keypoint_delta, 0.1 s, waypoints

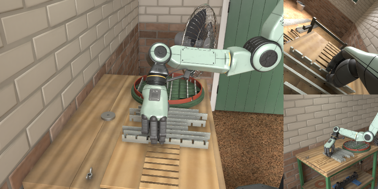R 51 486 678, 0 100 0, -16 0 -99, 2, tips 20 47 148, 31 68 149, 8 68 149, -14 49 78. Base. Camera 514, 0 44 90, 100 1 0

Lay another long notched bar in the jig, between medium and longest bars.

R500500501501501495503501504t503526489i497487495m499487494r500500496 B500500500
